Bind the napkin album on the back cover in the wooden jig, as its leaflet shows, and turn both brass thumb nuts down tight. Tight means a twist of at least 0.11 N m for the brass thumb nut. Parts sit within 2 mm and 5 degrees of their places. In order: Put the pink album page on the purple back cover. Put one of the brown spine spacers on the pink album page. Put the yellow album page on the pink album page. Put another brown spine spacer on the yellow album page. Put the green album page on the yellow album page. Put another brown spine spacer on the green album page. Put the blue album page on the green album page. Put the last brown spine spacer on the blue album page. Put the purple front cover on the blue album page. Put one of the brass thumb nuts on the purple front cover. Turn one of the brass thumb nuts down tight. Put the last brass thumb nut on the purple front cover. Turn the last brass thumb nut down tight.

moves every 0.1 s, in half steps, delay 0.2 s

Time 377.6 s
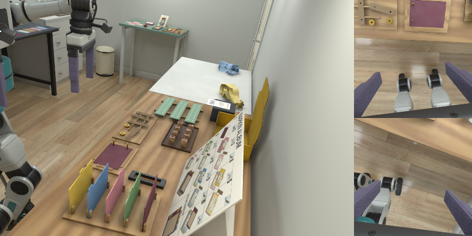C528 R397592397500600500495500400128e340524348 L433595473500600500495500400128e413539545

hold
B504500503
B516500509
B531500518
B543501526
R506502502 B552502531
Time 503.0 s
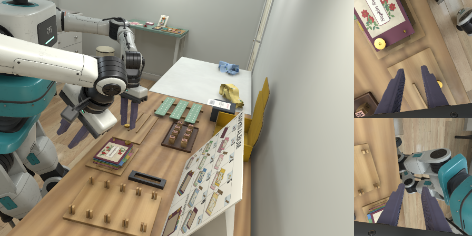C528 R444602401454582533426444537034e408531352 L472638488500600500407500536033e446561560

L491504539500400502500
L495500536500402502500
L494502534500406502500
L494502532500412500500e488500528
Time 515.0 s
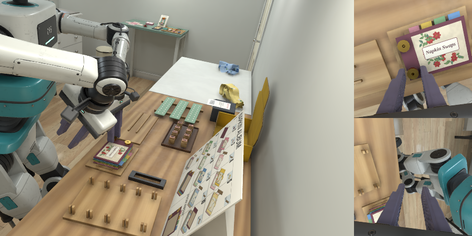C528 R444602401454582533426443537034e407532352 L462644468500600500482500402030e448565541

L500500498500384500500
L500500500500384500500
L500500500500386500500
L500500502500398500500e500502500
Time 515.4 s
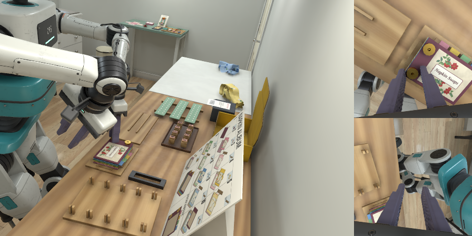C528 R444602401454582533426444537034e407531352 L462644468500600500565500424030e448566541

L500502500500418500484
L500502500500452498500
L500500500
L500500500500498500500
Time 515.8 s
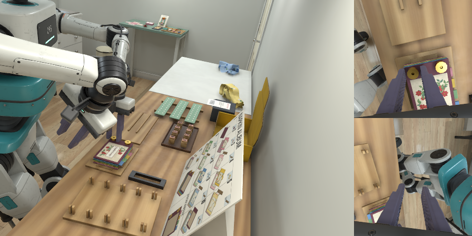C528 R444602401454582533426444537034e408531352 L462644468500600500597500475022e448567541

L500500500500506500500
L500500500500536500492
L500500500500570500500
L500500500500594500500e500492502
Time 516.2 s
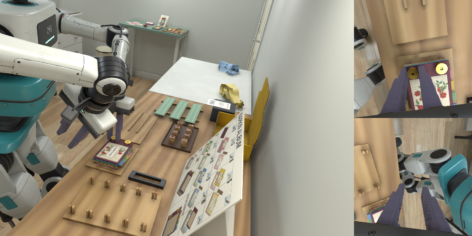C528 R444602401453582533426443537034e408531352 L462644468500600500593500464021e448567541

L500500500500608500500
L500498500500616500500
L500498500500616500500e500490502
L500500500500616500500
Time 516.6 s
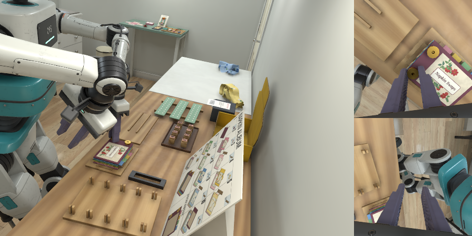C528 R444602401453582533426443537034e408531352 L462644468500600500539500408021e448566541

L500500500500616500500
L500500500500616500500
L500500500500616500500e500496500
L500500500500614500500
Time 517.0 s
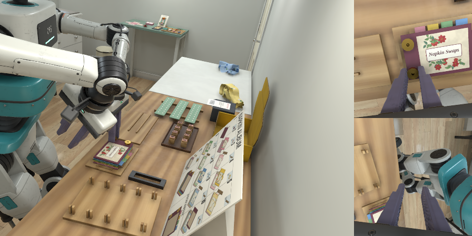C528 R444602401454582533426444537034e407531352 L462644468500600500453500412021e448565541

L502500500500614500500e501492496
L502500500500616500500
L500500500500616500500
L500500500500616500500
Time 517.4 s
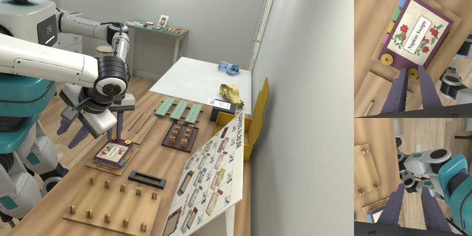C528 R444602401453582533426443537034e408531352 L462644468500600500402500480021e448564541

L500500500500616500500e500496500
L500500500500616500500
L500500500500616500500
L500500500500616500500e500496500
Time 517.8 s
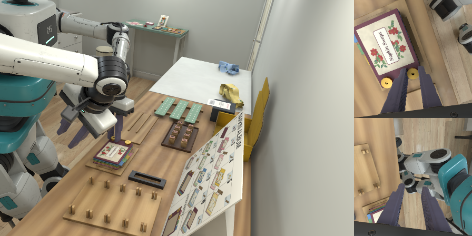C528 R444602401454582533426444538034e408531352 L462644468500600500423500564021e448564541

L500500500500616500500
L500500500500614500500
L500500500500614500500e500494502
L500500500500616500500
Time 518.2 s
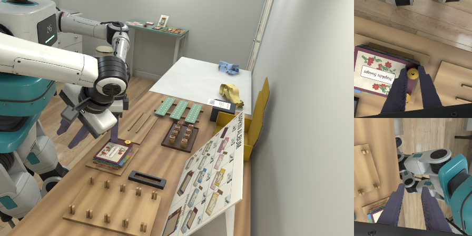C528 R444602401453582533426444537034e408531352 L462644468500600500501500600021e448563541

L500500500500614500500
L500500500500602500500
L500500500500584500500e500494500
L500500500500548500500
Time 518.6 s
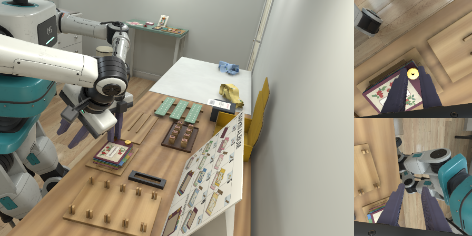C528 R444602401454582533426444537034e407532352 L462644468501600500576500565021e448563541

L500500500500516500500
hold
hold
L500500500500500500515
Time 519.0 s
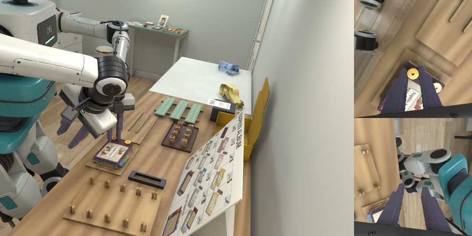C528 R444602401453582533426443537034e408531352 L462644468500600500588500547021e448562541

L500500500500500500508
hold
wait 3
L500500500500494500500
L500500500500464500500
